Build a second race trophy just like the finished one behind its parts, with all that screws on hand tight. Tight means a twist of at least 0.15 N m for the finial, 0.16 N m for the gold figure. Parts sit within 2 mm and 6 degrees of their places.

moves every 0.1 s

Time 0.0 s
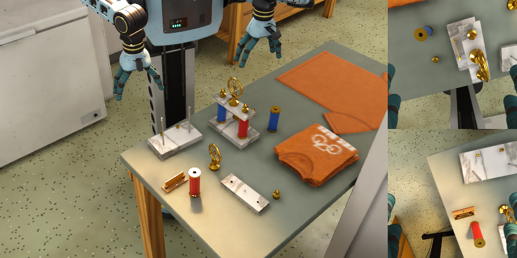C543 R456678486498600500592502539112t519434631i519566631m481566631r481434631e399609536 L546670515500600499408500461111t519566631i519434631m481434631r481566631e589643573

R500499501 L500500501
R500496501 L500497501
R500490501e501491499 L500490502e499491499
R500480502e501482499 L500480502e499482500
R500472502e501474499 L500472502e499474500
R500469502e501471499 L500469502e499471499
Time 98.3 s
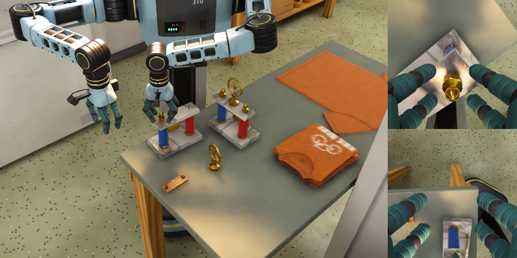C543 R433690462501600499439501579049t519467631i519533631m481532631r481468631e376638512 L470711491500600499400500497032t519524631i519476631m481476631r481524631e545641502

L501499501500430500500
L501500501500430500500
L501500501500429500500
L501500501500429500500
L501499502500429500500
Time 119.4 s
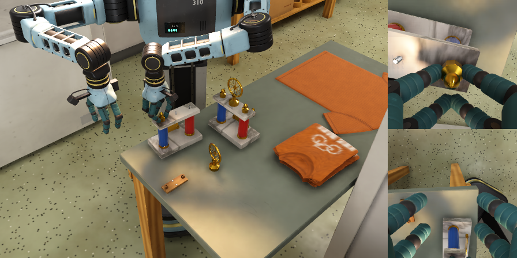C543 R433690462501600499439501579049t519467631i519533631m481532631r481468631e377639512 L467713494500600500429500429015t519515629i519484630m481494631r481504631e542641503

L505499503500526500500
L505499502500526500500
L505499502499526500500
L505499502499526500500
L505499502499526500500
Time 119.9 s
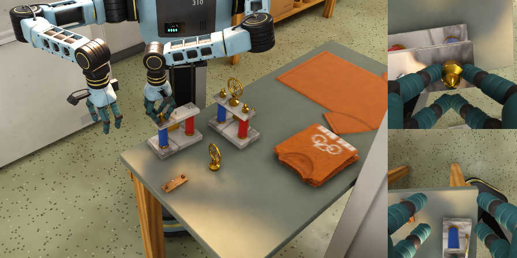C543 R433690462501600499439501579049t519467631i519533631m481532631r481468631e377639512 L468713495500600499409500459015t519515630i519484630m481494631r481504631e543641502

L505499501500526500500
L505499501500526500500
L505499501500526500500
L505499500500526500500
L505499500500526500500
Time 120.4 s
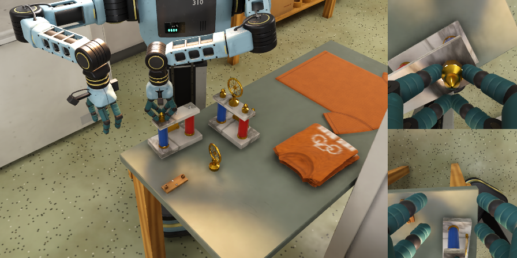C543 R433690462501600499439501579049t519467631i519533631m481532631r481468631e377639512 L469713495500600500400500494015t519515630i519484630m481494631r481504631e545642502

L506499500500526500500
L506499499499527500500
L505499499499526500500
L505499499499526500500
L505499499500526500500
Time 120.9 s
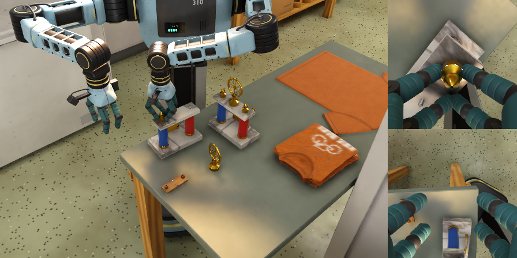C543 R433690462501600499439501579049t519467631i519533631m481532631r481468631e377639512 L471713496500600499405500530015t519515630i519484630m481495631r481504631e546642502

L505500498500526500500
L504499498500526500500
L504499498500526500500
L504499498499526500500
L504499498499526501500
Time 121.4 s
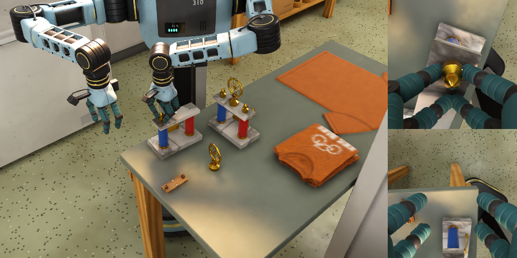C543 R433690462501600499439501579049t519467631i519533631m481532631r481468631e377639512 L472713495500600500422500562015t519515630i519484630m481495631r481504631e547642502

L504499498499527501500
L504499498500526500500t500483493i501530483
L503499498500526500500
L503499498500526500500
L503499498500526500500
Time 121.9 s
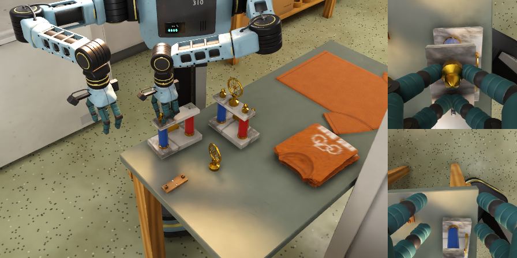C543 R433690461501600499439501579049t519467631i519533631m481532631r481468631e376639512 L474713494500600500450500586015t519515630i519484630m481495631r481504631e549642502

L503499498500526500500
L502499498500526500500
L502499498500527501500
L502499498500527501500
L501499497500526501500
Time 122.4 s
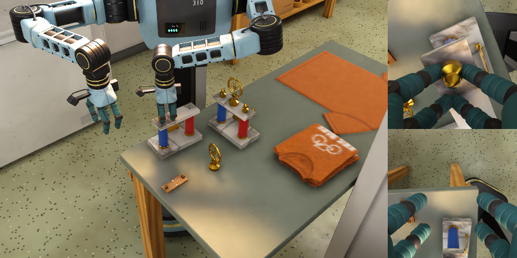C543 R433690461501600499439501579049t519467631i519533631m481532631r481468631e376639512 L475713492499600500484499599015t519515630i519484630m481495631r481504631e549643502

L501499497499526500500
L501499497499526500500
L500499497499526500500
L500499498500526501500
L500499498500526501500
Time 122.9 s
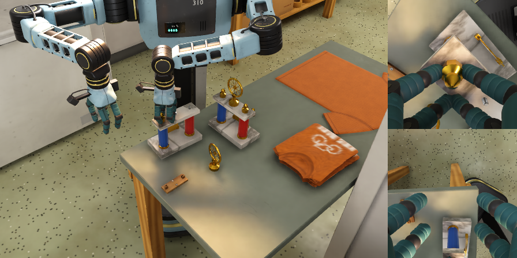C543 R433690462501600499439501579049t519467631i519533631m481532631r481468631e376639512 L475713491500600500520500598015t519515630i519484630m481495631r481504631e549643502

L500499498500526501500
L499499498500526500500
L499499498500526500500
L499499498500527500500
L499499498500526501500
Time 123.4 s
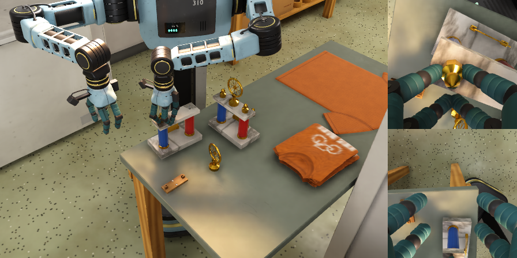C543 R433690461501600499439501579049t519467631i519533631m481532631r481468631e376639512 L475713489500600501554500584015t519515630i519484630m481495631r481504631e548643502

L499499498500525501500
L499499499500520501500
L500499500500513500500
hold
hold
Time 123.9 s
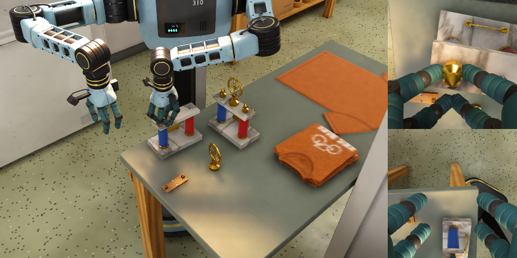C543 R433690461501600499439501579049t519467631i519533631m481532631r481468631e376639512 L474713488500600501571500570015t519515630i519484630m481495631r481504631e548644502

hold
hold
L500499501500507500500
L499499500500514500500
L499499500500520500500i501530483
L498499500500522501500
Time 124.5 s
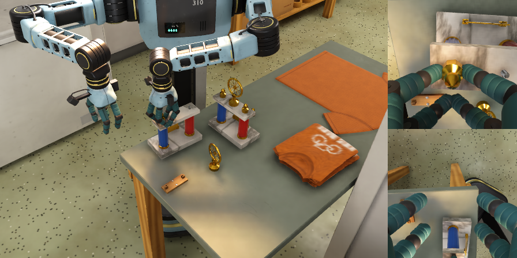C543 R433690461501600499439501579049t519467631i519533631m481532631r481468631e376639512 L474713488500600501581500559015t519515630i519484630m481495631r481504631e547644502

L498499500500523501500
L498499500500522500500t499487495i501524488m500523486r500476485
L499499501500516500500t500495498i500508497m500508496r500491496
L500499501t500501500i500499500m500499500r500501500
Lt500503500i500497500m500497500r500503500
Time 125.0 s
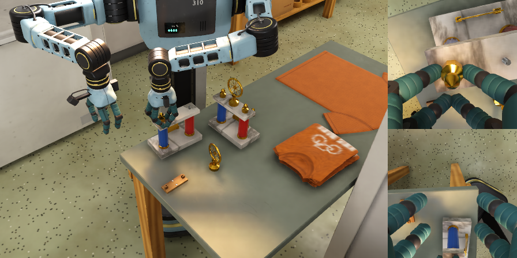C543 R433690461501600499439501579049t519467631i519533631m481532631r481468631e376639512 L473713487500600501592500539018t519517630i519482631m481493631r481506632e546644502

Lt500505500i500496500m500496500r500505500
Lt500512501i500489500m500484500r500518500
Lt500508501r500517500
Lt500502501i500496501m500488500
Li500502500m500493499r500506499
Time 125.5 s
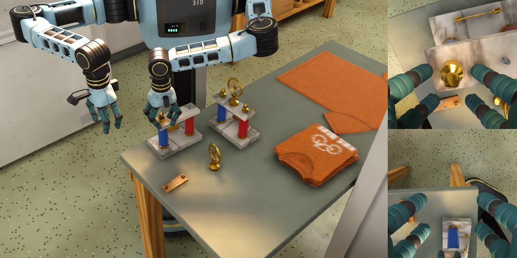C543 R433690461501600499439501579049t519467631i519533631m481532631r481468631e376639512 L473713487500600501592500539036t519525631i519473631m481477631r481523632e546644502

Lt500498500i500503500m500497500
L501499502
L499498505499498500500
L498497509499494500500
L496497512500487500500
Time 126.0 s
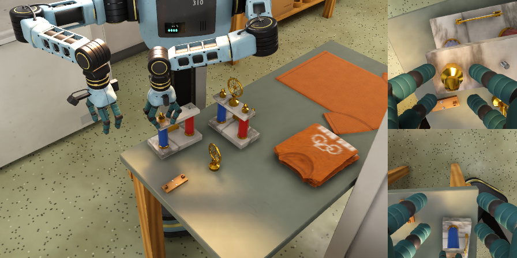C543 R433690461501600499439501579049t519467631i519533631m481532631r481468631e376639512 L473712488500600501591500542033t519524631i519475631m481475631r481524631e546644502

L496498512500479500500
L497499509500463500500
L499499506500447500500
L500499503500435500500
L501499502500430500500e499495500
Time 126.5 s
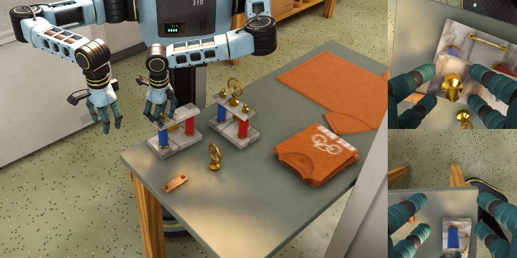C543 R433690461501600499439501579049t519467631i519533631m481532631r481468631e376639512 L471712491500600501550500587032t519524631i519475631m481475631r481525631e545644502

L501499501500428500500
L501499501500428500500
L500500501499428500500
L501499501499428500500
R501499501 L501499501499428500500
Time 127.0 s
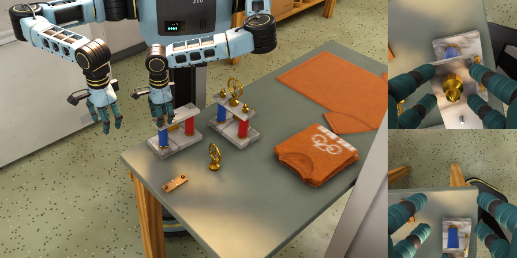C543 R433690462501600499439501579049t519467631i519533631m481532631r481468631e376638512 L470712491500600500454500589032t519524631i519475631m481475631r481525631e545642502

L501499502500428500500
L501499502500428500500
L501499502500428500500
L501499501499428500500
L501500501499428500500e498495501
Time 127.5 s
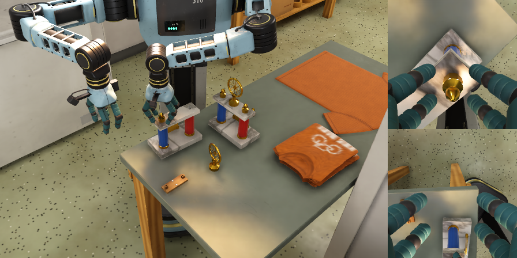C543 R433690461501600499439501579049t519467631i519533631m481532631r481468631e376638512 L470712491500600499400500509032t519524631i519475631m481475631r481525631e545642502

Re501503499 L501500501499428500500
L500500501500428500500
L500498501500428500500
L501500501500428500500
L501500502500428500500
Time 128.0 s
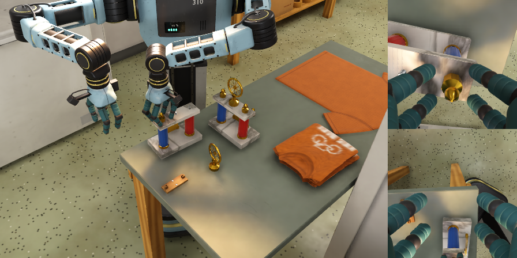C543 R433690461501600499439501579049t519467631i519533631m481532631r481468631e376639512 L470712490501600500439500421032t519524631i519475631m481475631r481525631e544639502

L501500502500428500500
L501499502500428500500
L501499501500428500500
L501499501500428500500
L501499501500428500500
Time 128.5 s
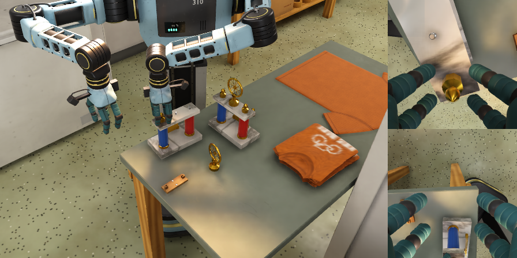C543 R433690461501600499439501579049t519467631i519533631m481532631r481468631e377639512 L471712490501600500534500406032t519524631i519475631m481475631r481525631e544637503

L501499501500427500500
L501499501500430500500
L500499497500442500500
L499500492500457500500t500499500m500502500r500499500
L498501489500473500500t500496499i500506499m500507498r500494499
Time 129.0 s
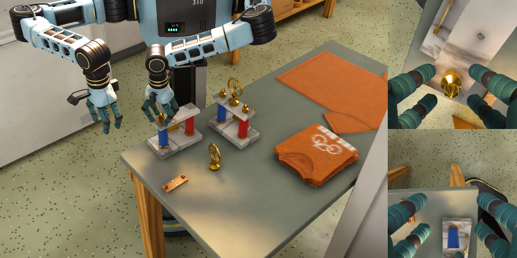C543 R433690461501600499439501579049t519467631i519533631m481532631r481468631e376639512 L471712489501600501592500461032t519524631i519475631m481476631r481524631e543635503

L497502489500483500500t500499500i500501500m500501500r500499500
Li500501500
hold
Lm500499500
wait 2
L501499500500499500500t500497499i500504499m500505499r500496499
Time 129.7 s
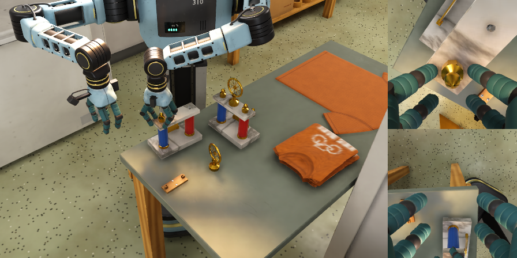C543 R433690461501600499439501579049t519467631i519533631m481532631r481468631e376639512 L470712486501600501596500472029t519523631i519477631m481477631r481523631e541636503

L501500500500497500500t500490497i500514496m500515496r500486496
Lt500496500i500504500m500504500r500496500
Lt500498501i500502501m500503501r500498501
Lt500504501i500496501m500501502r500500502
Lr500498501
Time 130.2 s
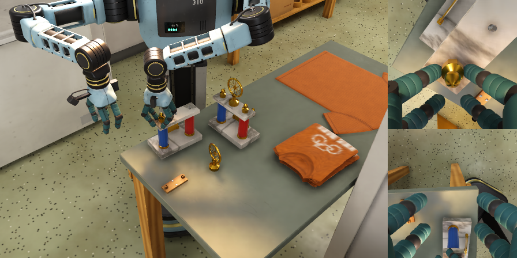C543 R433690461501600499439501579049t519467631i519533631m481532631r481468631e376639512 L470713486501600501597500474020t519519631i519482631m481485631r481517631e541636503

Lm500504500r500496500
Lm500505500r500496500
Lm500505500r500496500
Lm500505500r500496500
Li500499500m500505500r500496500
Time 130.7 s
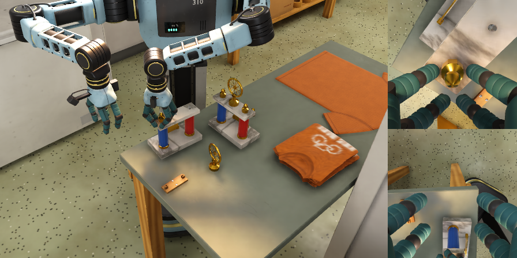C543 R433690461501600499439501579049t519467631i519533631m481532631r481468631e376639512 L470713486501600501597500474026t519521631i519479631m481491631r481511631e541636503

Lm500505500r500496500
Lr500496500
Lr500496500
Lt500498500i500503500m500504499r500497499
Lt500488496i500518494m500518490r500483491
Lt500496501i500503501m500502500r500496500
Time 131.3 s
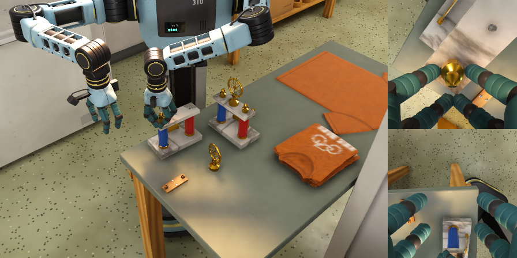C543 R433690461501600499439501579049t519467631i519533631m481532631r481468631e376639512 L470713486501600501597500474019t519518630i519482630m481495631r481507631e541636503

Lt500500501i500498501
L500499502499504500500t500494498i500512496m500514493r500486493
L499499502499511500500t500484492i500527487m500528481r500473482
L498499503500518500500t500478488i500534480m500536472r500466474
L498499503500522501500t500479489
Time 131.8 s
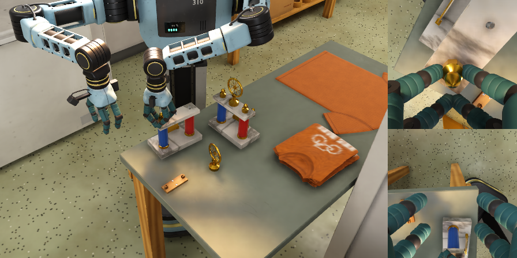C543 R433690461501600499439501579049t519467631i519533631m481532631r481468631e376639512 L470713486501600501594499465015t519516630i519485630m481496631r481505631e541636503

L497499503500525501500t500478490i500533481m500535473r500466475
L497499503500526500500t500479490i500533480
L497499504500526500500
L498499504500526500500
L498498504500526500500
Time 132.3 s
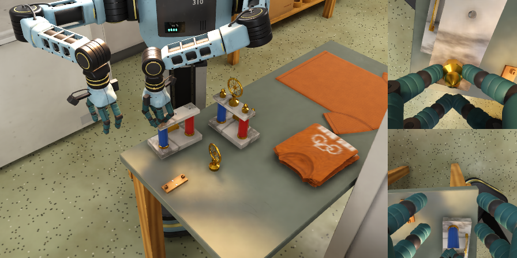C543 R433690461501600499439501579049t519467631i519533631m481532631r481468631e377639512 L468713487500600501576500435014t519515629i519485630m481496631r481505631e540637503

L498499504500526500500
L499499504500526500500
L499499505500526500500
L499498505500526500500
L500499505500526500500
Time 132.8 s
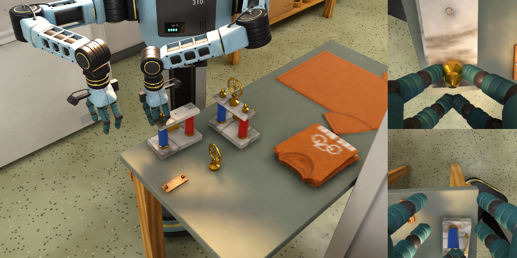C543 R433690461501600499439501579049t519467631i519533631m481532631r481468631e377639512 L467713488500600501548500412014t519515629i519485630m481496631r481505631e540638503

L500498505500526500500
L500498505500526500500
L501498505499526500500
L501499505499526500500
L501499505500526500500
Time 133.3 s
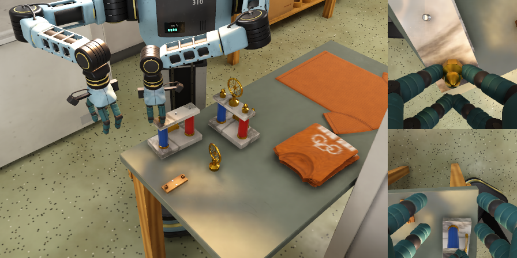C543 R433690461501600499439501579049t519467631i519533631m481532631r481468631e377639512 L466713489500600500513500401014t519515629i519485630m481496631r481505631e540639503

L501499505500526500500
L502499505500527500500
L502499505500527500500
L502498505500526500500
L503498505500526500500
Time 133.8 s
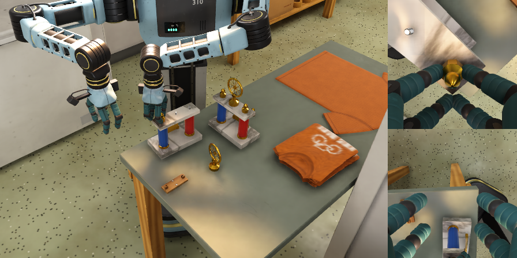C543 R433690461501600499439501579049t519467631i519533631m481532631r481468631e377639512 L466713491500600500477500403014t519515629i519485630m481496631r481505631e540639503

L503499505499526500500
L503499505499526500500
L503499505499526500500
L504498504500526500500
L504498504500526500500
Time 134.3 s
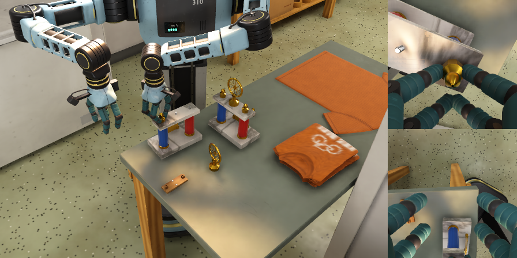C543 R433690461501600499439501579049t519467631i519533631m481532631r481468631e377639512 L466713493500600500443500418014t519515629i519485630m481496631r481505631e541640503

L504498504500526500500
L505498504500526500500
L505498504500526500500
L505498503499526500500
L505498503499526500500
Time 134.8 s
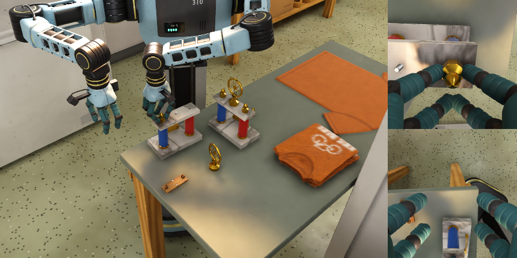C543 R433690461501600499439501579049t519467631i519533631m481532631r481468631e377639512 L467713494500600500418500443014t519515629i519485630m481496631r481505631e543640502

L505498503499526500500
L505498502500526500500
L505498502500526500500
L505498502500526500500
L505498502499526500500
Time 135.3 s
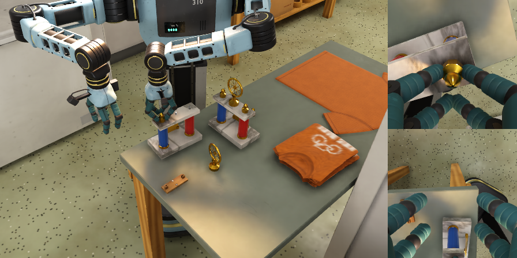C543 R433690461501600499439501579049t519467631i519533631m481532631r481468631e377639512 L469713495500600500403500477014t519515629i519485630m481496631r481505631e544640502

L505498501499526500500
L505498501499526500500
L504498501500526500500
L504498500500526500500
L504498500500526500500i501534479
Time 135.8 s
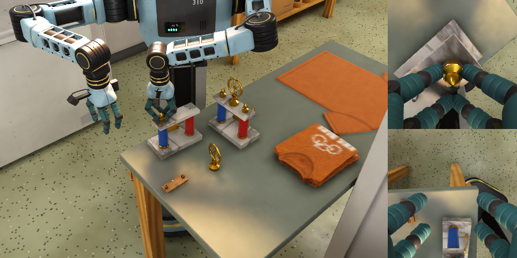C543 R433690461501600499439501579049t519467631i519533631m481532631r481468631e377639512 L470713495500600500401500513014t519515629i519485630m481496631r481505631e545641502

L504498500500526500500
L504498500499526501500
L504498500499526501500
L504498500499526501500
L504498499500527500500
